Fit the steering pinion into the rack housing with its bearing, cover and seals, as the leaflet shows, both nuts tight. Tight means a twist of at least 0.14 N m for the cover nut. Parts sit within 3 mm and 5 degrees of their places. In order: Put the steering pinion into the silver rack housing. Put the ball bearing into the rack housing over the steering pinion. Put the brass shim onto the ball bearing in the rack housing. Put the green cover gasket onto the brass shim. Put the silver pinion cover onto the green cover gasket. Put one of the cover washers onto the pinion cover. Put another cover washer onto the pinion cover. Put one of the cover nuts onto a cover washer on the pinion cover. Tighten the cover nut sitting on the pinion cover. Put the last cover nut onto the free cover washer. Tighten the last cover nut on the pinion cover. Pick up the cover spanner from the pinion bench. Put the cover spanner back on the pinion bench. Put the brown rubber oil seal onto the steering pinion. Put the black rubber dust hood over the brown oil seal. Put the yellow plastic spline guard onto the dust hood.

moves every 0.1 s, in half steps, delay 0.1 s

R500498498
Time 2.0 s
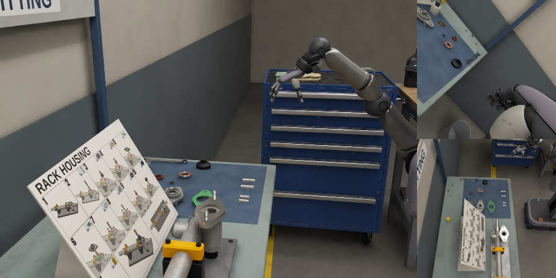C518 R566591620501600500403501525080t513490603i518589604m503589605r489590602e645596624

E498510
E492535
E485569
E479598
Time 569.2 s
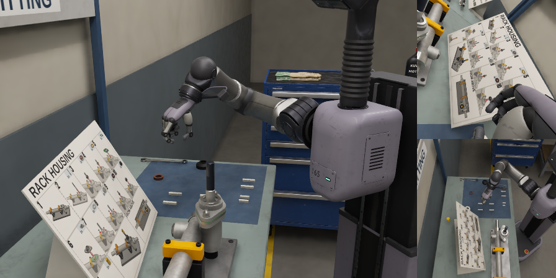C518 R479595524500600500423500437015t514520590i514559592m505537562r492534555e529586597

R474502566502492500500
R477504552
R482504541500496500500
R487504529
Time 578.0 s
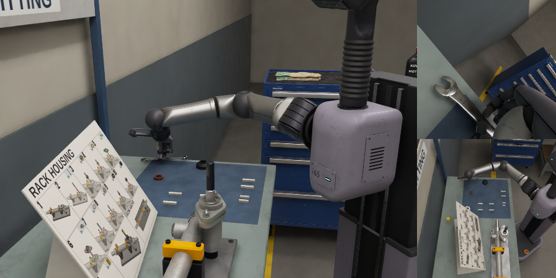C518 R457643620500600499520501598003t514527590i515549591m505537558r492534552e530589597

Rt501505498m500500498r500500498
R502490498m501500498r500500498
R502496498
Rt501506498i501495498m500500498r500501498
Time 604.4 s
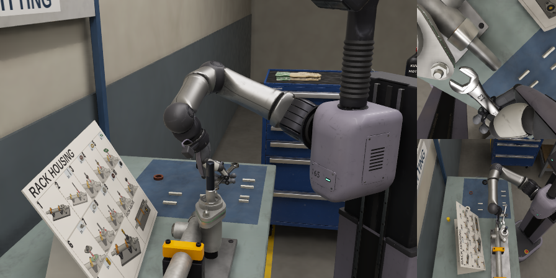C518 R513611496590541489468583547000t513549598i519538603m504535599r491536547e502560563

R504500496502496502500
hold
hold
hold
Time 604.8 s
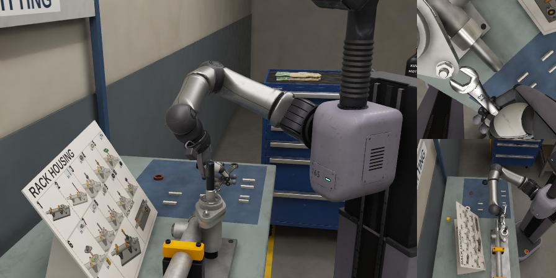C518 R513611496590542493465582546000t513549598i519538603m504535599r491536547e502559561

R502500498500498504500
R502500496501494508500
R503500494
R503498492
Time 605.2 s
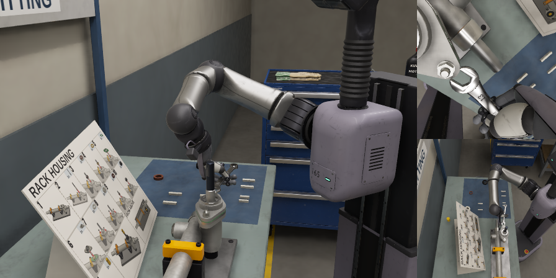C518 R513611496589544494463581546000t513549598i519538603m504535599r491536547e502559561

hold
R503498494
R501498494
hold
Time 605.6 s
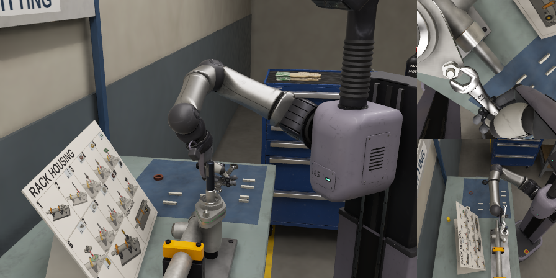C518 R513611495589546495461580546000t513549598i519538603m504535599r491536547e502558560

R501500494
hold
hold
hold
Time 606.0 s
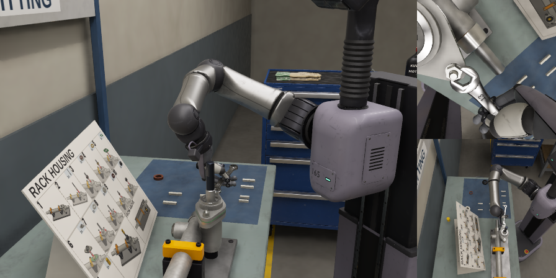C518 R513612494589546495461580546000t513549598i519538603m504535599r491536547e501558559

R502500496
R503498494t503517489
R503498492
R503498492
R501500492
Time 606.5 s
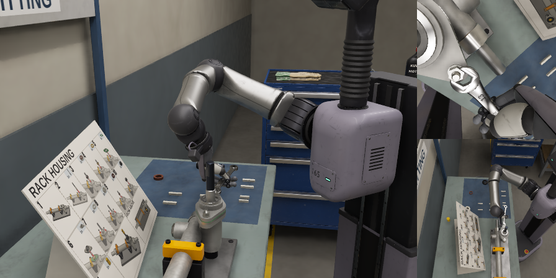C518 R513612493589546495461580546000t513549599i519538603m504535599r491536547e501558558

R501500492t503517488i497488494
R501498490
R501498490
Ri497488493
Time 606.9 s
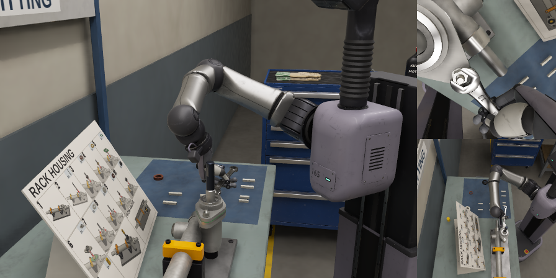C518 R513612492589546495461580546000t513549599i518538603m504535599r491536547e501558557

R502498496
hold
hold
hold
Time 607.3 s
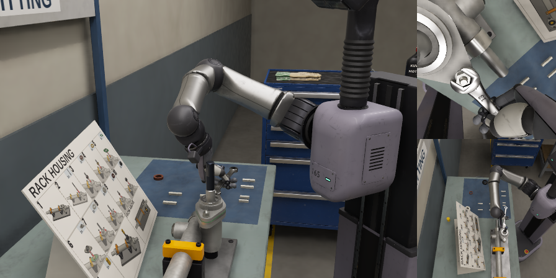C518 R513612491589546495461580546000t513549599i518538603m504535599r491536547e501557556

R505500494500504500500t502517488
R509500495500510500500
R511498493500514500500
R509498495500516500500
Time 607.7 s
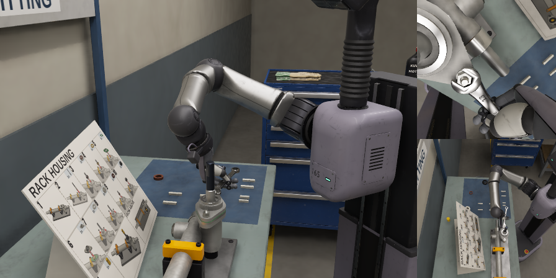C518 R514612491589546492463580547000t513549599i518538603m504535599r491536547e501557556

R509498495500516500500
R511498493500516500500
R513498491500516500500
R515496491500516502500
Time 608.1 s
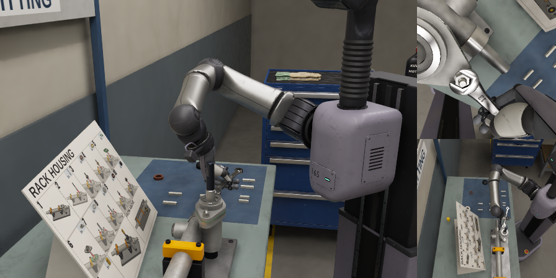C518 R515612490588545483468580551000t513549599i518538603m504535599r491536547e502557558

R513498491500516502500
R513498491500516500500e503506512
R511500491500516500500
R511500491500516500500
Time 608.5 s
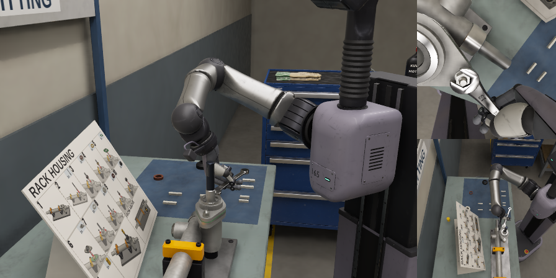C518 R516611488585545475473580554000t513549599i518538603m504535599r491536547e502557560

R509498491
hold
R507498495
Rt504518487
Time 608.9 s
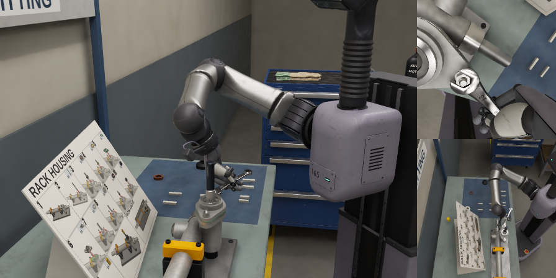C518 R517611488584545470476580555000t513549599i518538603m504535599r491536547e502558561

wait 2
R509498493500506502500
R511500491500514502500
R511500489500518500500
R511500487500518500500
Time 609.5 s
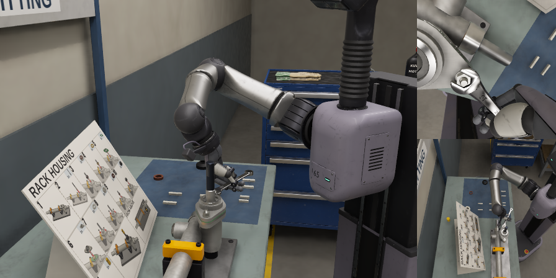C518 R517612487582546467478580556000t513549599i518538603m504535599r491536547e503557561

R513498489500518500500
R513498489500518502500
R513498489500518502500
R513498487500518502500
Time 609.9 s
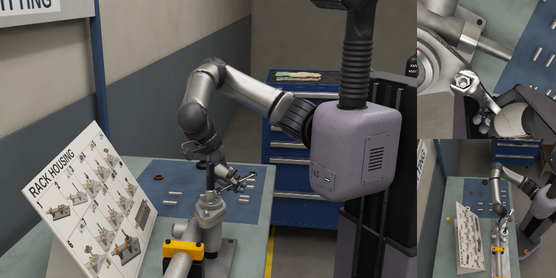C518 R518612485578545457485580558000t513549599i518538603m504535599r491536546e504557563

R513498485500518500500
R513498485500518500500
R511498485500520500500e501506510
R511498485500518502500t504518487
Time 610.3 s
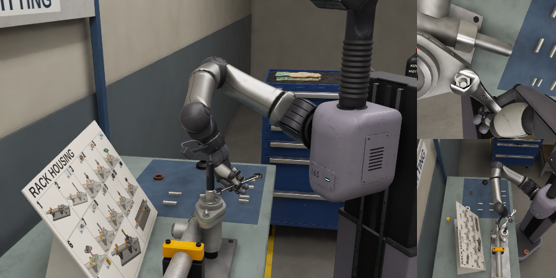C518 R519612483573545449492580560000t513550599i518538603m504535599r491536546e504557564

R509498489500512502500
hold
hold
hold
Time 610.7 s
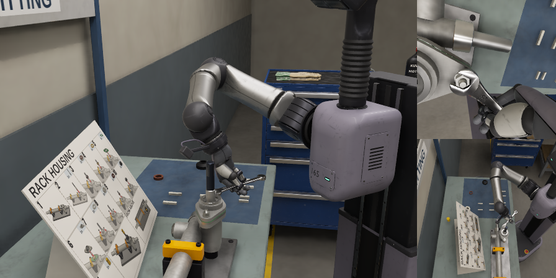C518 R519612482568546443497580560000t513550599i518538603m504535599r491536546e505558565

R509500493500504502500
R509500491500508502500
R509500491500508502500
R509498489500510502500
